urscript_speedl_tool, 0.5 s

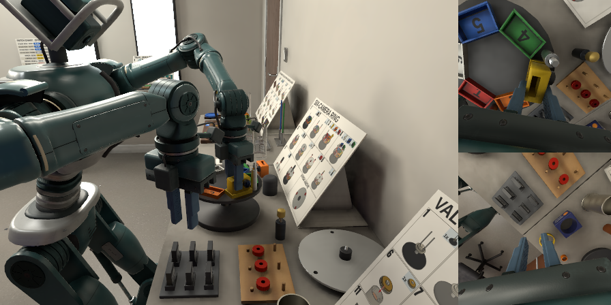R -85 307 459, 0 100 0, 88 0 -48, 24. L 5 370 713, 0 100 0, 51 0 -86, 29. Base. Camera 505, -1 37 93, 100 2 0

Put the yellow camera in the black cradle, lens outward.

speedl(in_tool([0.000, 0.000, 0.000, 0.00, 0.00, 0.00]), a=5) # right
rq_move(199) # right
speedl(in_tool([-0.001, 0.000, 0.001, 0.00, 0.00, 0.00]), a=5) # left
rq_move(152) # left
set_base([0.000, 0.000, 0.000])
